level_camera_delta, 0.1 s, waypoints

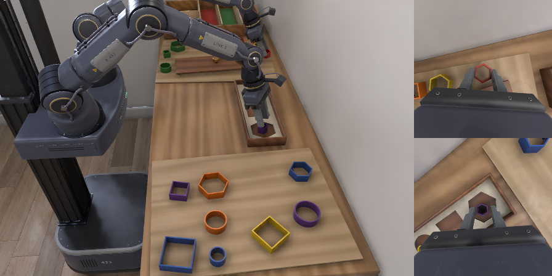R 174 690 849, 27 95 -13, -44 0 -90, 37. L 240 690 1315, 44 89 -12, -26 0 -97, 38. Base. Camera 750, -1 67 74, 100 1 0

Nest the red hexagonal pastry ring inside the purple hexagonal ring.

R487476465501499501517 L495474465500500500495 B500501500
